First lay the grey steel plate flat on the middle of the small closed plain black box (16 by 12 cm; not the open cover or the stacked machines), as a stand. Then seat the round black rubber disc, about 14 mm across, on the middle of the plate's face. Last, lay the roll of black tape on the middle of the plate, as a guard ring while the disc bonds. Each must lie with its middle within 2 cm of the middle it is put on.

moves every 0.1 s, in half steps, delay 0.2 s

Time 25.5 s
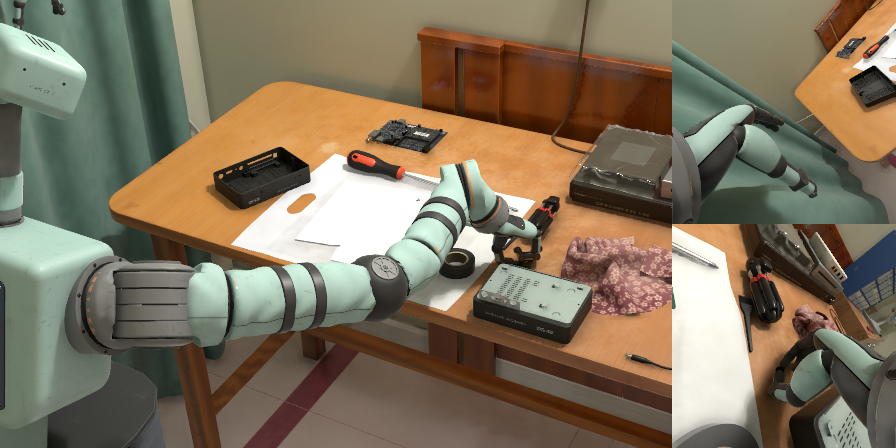C534 R558755594500600500599500515003t515527591i515548592m505536563e498710524 L360662664500600500448500414080t513510603i518411604m503411605e292656613

Rm500500497
Rt500504499i500496499m500500497
R496498498
Rm500500497
hold
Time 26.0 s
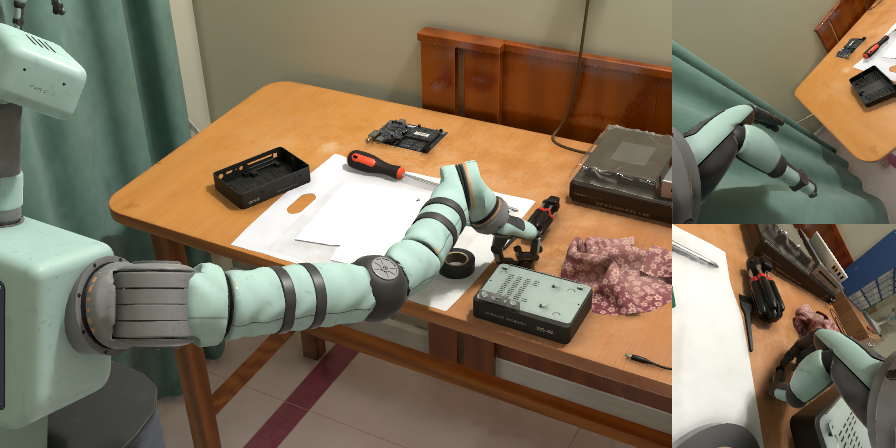C534 R558756594500600500599500515002t515528590i516548591m505537559e498710524 L360662664500600500448500414080t513510603i518411604m503411605e292656613

hold
Rm500501498
R496500498
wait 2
R496488498
R497474496
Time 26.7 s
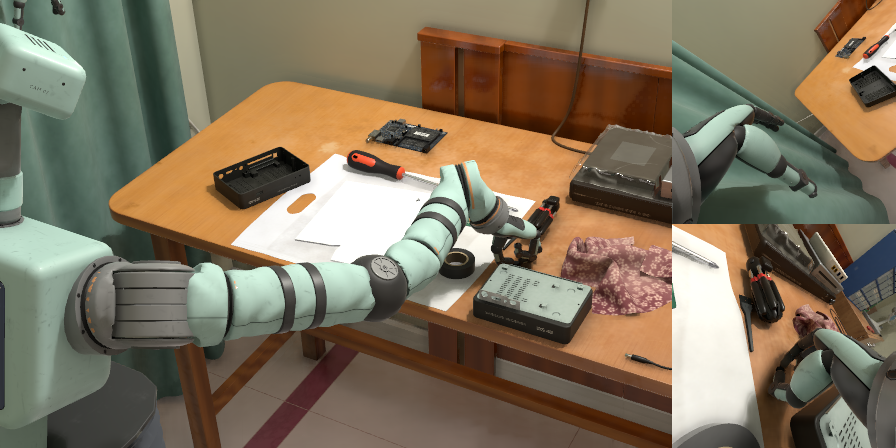C534 R558756594500600500599500515002t515528590i515548591m505538554e497710525 L360662664500600500448500414080t513510603i518411604m503411605e292656613

R497450492
R496430485
R499420466i501495498
R500422445
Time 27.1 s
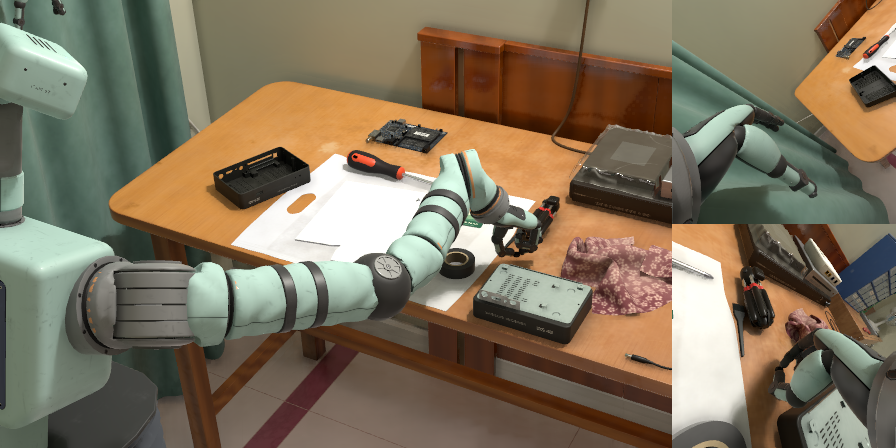C534 R558749593500600500599500515002t515528590i515547592m505538554e499709523 L361662664500600500448500414080t513510603i518411604m503411605e292656613

R502446419
R503476402
R503504402
R502524414e507494417
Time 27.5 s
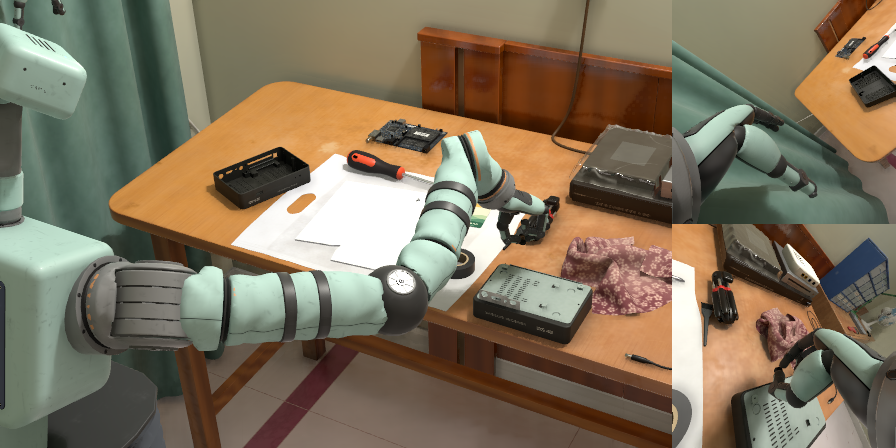C534 R558736582501600500599499515002t515528590i516547592m505538554e504705510 L360662664500600500448500415080t513510603i518411604m503411605e292656613

R499532442
R499530470
R499518488t500503499i500497498
R497504496499500502500i500498498m500500501
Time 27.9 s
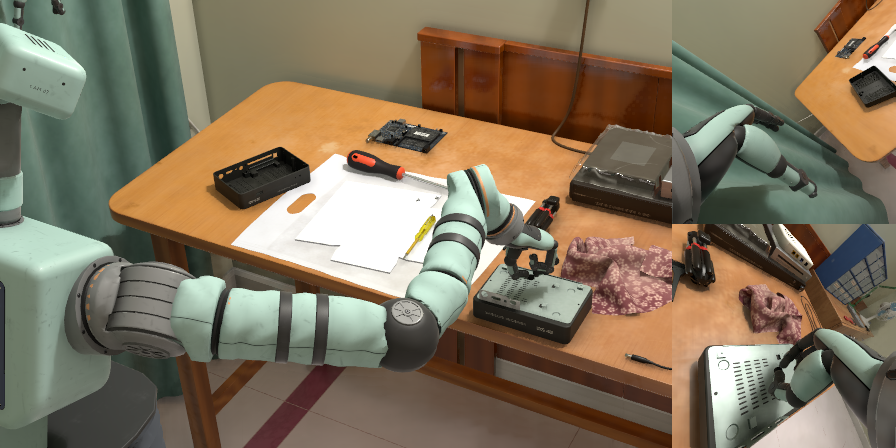C534 R559741564501600500599499515002t515528591i516547592m505537554e505704492 L360662663500600500448500414080t513510603i518411604m503411605e292656613

Rm500499502
hold
R498496499m500500502
hold
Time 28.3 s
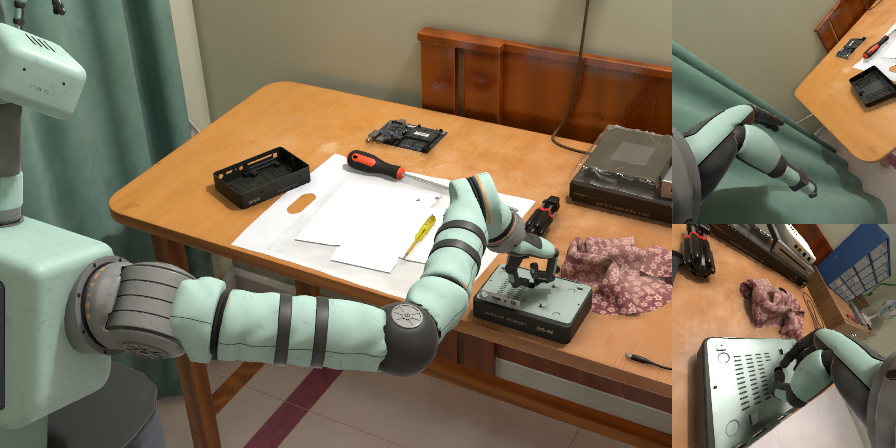C534 R559743563500600500599500515002t515528591i515547591m505537555e505705491 L361662664500600500448500415080t513510603i518411604m503411605e292656613

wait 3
R498502499
R500508500
R498510499
R496506498t500502499i500498499
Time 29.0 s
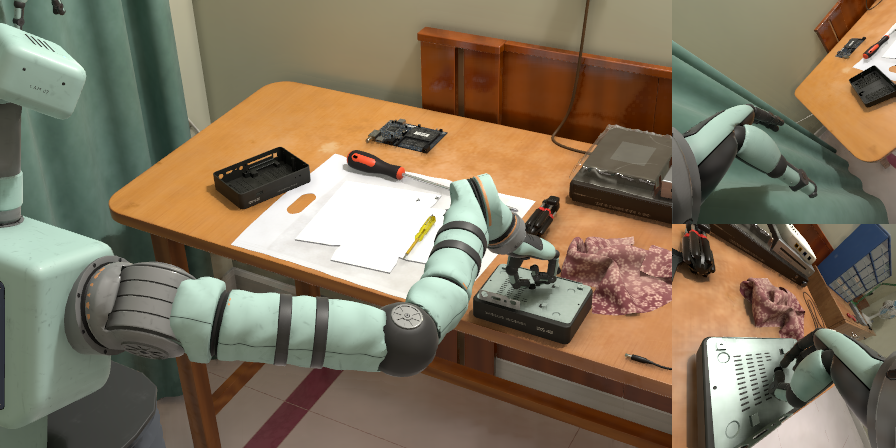C534 R559744563500600500599501515002t515528591i515547591m505537557e505705491 L360662664500600500448500414080t513510603i518411604m503411605e292656613

R498502499t500501500i500499500
Rt500499500i500501500
Rt500498500i500502500
R496496498t500497500i500503500
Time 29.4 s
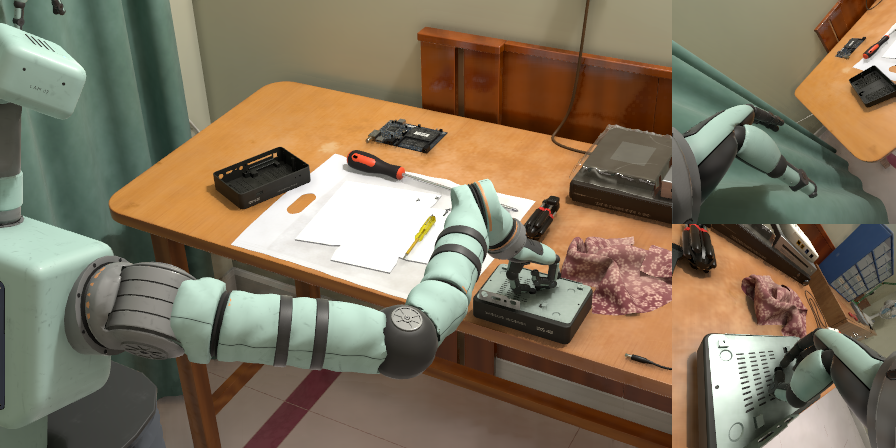C534 R560746563499600500599501515002t515528591i515547592m505537557e505706491 L360662664500600500448500414080t513510603i518411604m503411605e292656613

Rt500497500
Rt500497500i499505500m500500502
Rt500499500m500499504
hold
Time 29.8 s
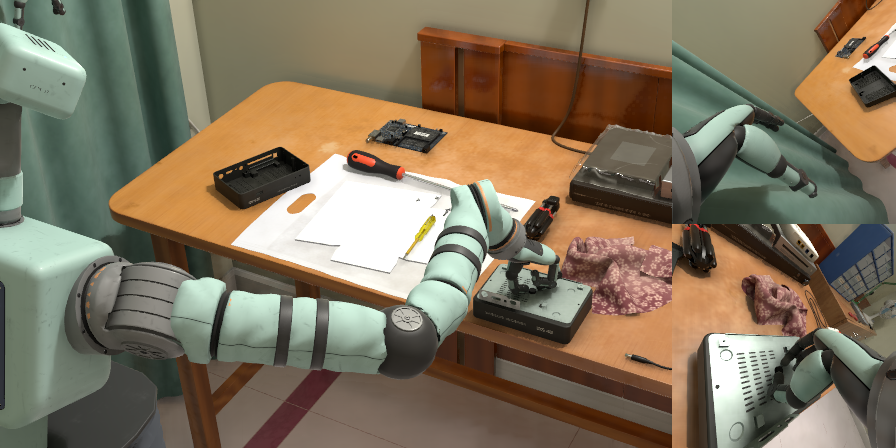C534 R559746563499600500599501515006t515525591i515550592m505537557e505706491 L361662664500600500448500414080t513510603i518411604m503411605e292656613

Rm500499503
Rm500500502
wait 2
R497482501t499496500i499505500
R497468501
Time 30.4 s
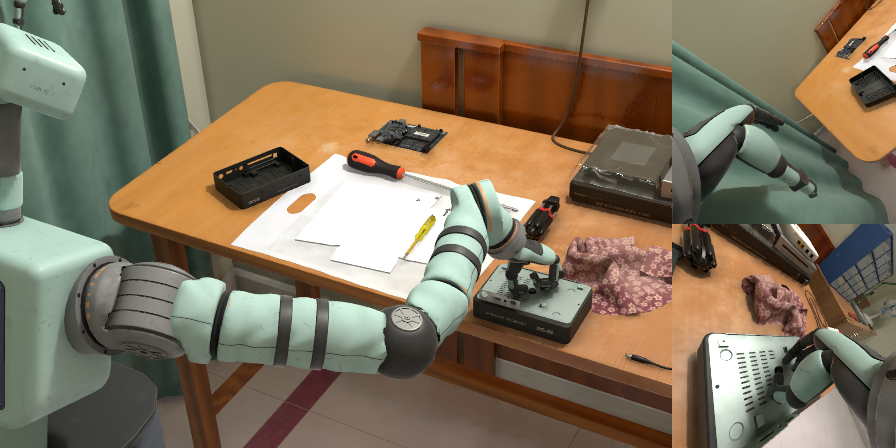C534 R559746563499600500599501515008t514524591i515554592m505536562e505706491 L361662664500600500448500414080t513510603i518411604m503411605e292656613

R496456498
R496452498t500498500
R498460499
R498470499
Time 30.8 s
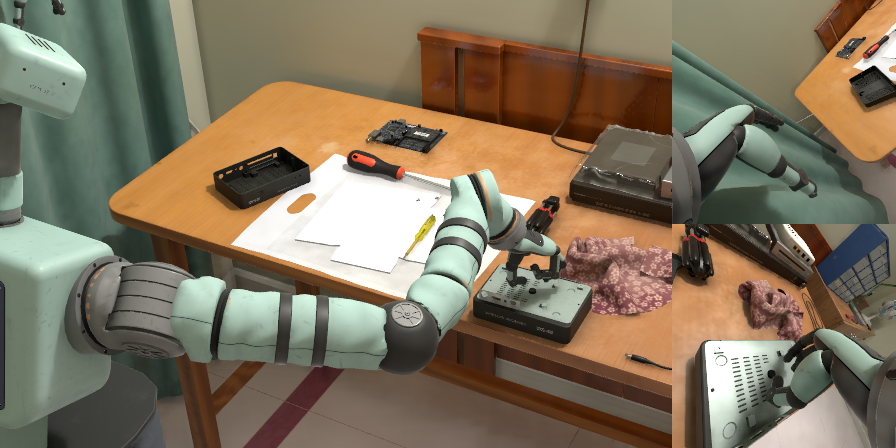C534 R559741563500600500599500515014t514521590i514559592m505536562e505704491 L361662664500600500448500414080t513510603i518411604m503411605e292656613

R496482498
hold
hold
hold
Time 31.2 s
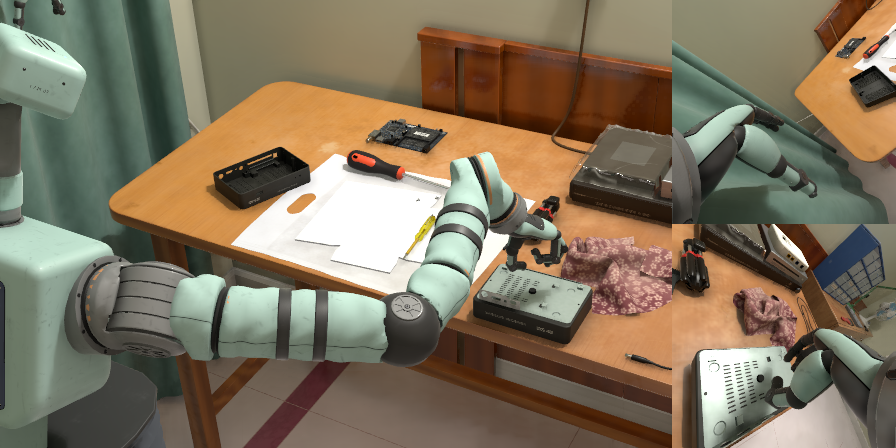C534 R559735563500600500599501515015t514520590i514559592m505536562e506702491 L361662664500600500448500414080t513510603i518411604m503411605e292656613

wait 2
Rt500498503i500503504m500500504
Rt501490511i500512512m499503518
Rt502479514i501523513m498521536
Rt501475510i503525507m498541537
Rt499480503m499549525
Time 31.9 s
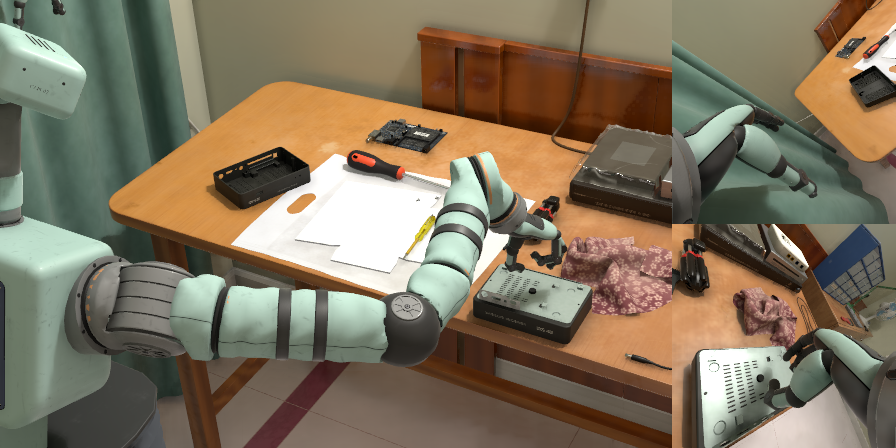C534 R559735563499600500599501515025t514514598i513567601m505536573e506702491 L361662664500600500448500414080t513510603i518411604m503411605e292656613

Rt498489499i503507499m500531510
Rt498495499m500518501
Ri501501500m500508499
R495496502t499500500i501497501m500503499
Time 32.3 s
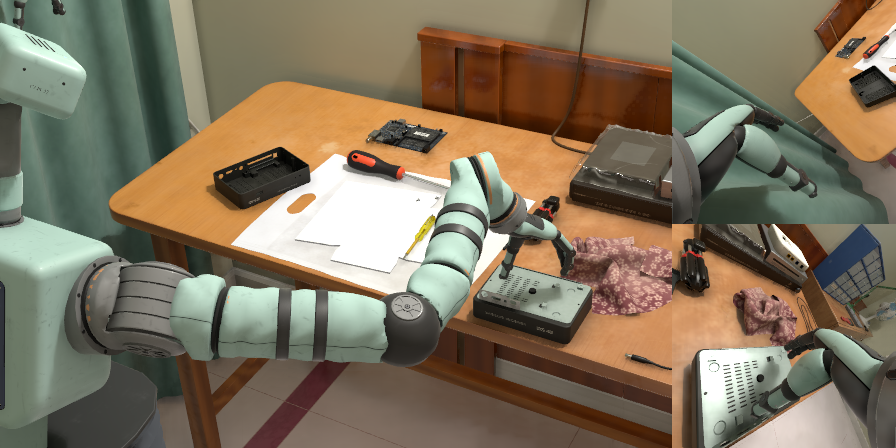C534 R559735563499600500599501515080t514491604i517588604m503584606e506702491 L361662664500600500448500414080t513510603i518411604m503411605e292656613

R485496513501498498500t499503501m500498499
R472494526501496498500i500497501
R457494543500494500500
R444494560500492500500t500501500
